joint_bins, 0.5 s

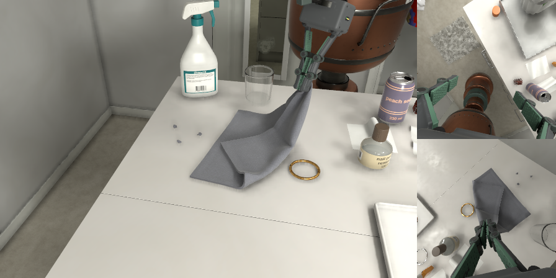R joints 65 117 -67 137 82 -83 117, 393 -568 152, 9 -39 -92, -97 -24 0, 3. L joints 110 42 -76 83 -69 97 -115, 510 -1 273, 0 0 -100, 0 -100 0, 138. Torso joints 406. Camera 970 -1164 571, -70 42 -58, 52 85 -2

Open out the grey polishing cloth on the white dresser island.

105 88 117 120 88 132 161 0 128 128 128 129 128 128 128 255 128
